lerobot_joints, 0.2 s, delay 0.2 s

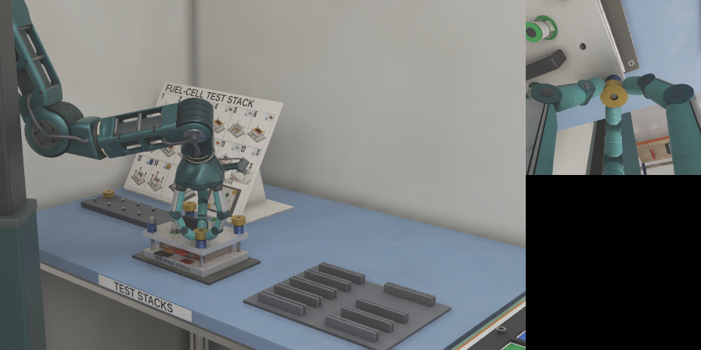R joints 100 16 88 41 -107 91, 81 -385 89, 0 0 -100, -100 1 0, 23, tips 0 -19 151, 17 10 151, -17 10 151. Torso joints 832. Base. Camera -1459 -525 641, 96 1 -27, 1 -100 0
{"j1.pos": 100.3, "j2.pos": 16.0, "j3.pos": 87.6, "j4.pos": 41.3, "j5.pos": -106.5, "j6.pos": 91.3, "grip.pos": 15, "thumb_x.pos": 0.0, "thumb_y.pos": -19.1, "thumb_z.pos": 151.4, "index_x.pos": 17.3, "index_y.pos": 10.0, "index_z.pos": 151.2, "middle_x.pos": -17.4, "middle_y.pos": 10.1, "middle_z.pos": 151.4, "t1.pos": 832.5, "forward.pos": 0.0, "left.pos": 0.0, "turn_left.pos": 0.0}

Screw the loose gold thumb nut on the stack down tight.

{"j1.pos": 100.0, "j2.pos": 9.9, "j3.pos": 96.3, "j4.pos": 36.8, "j5.pos": -89.4, "j6.pos": 116.7, "grip.pos": 5, "thumb_x.pos": 0.0, "thumb_y.pos": 2.3, "thumb_z.pos": 139.9, "index_x.pos": -10.4, "index_y.pos": -5.7, "index_z.pos": 132.6, "middle_x.pos": 9.9, "middle_y.pos": -5.6, "middle_z.pos": 132.8, "t1.pos": 832.6, "forward.pos": 0.0, "left.pos": 0.0, "turn_left.pos": 0.0}
